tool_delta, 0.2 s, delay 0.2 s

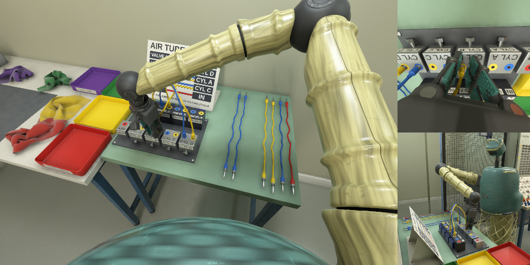R -176 544 485, 9 99 14, -84 0 55, 19. Camera 1451, 0 76 65, 100 0 0

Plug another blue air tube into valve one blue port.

R500500500500500500505
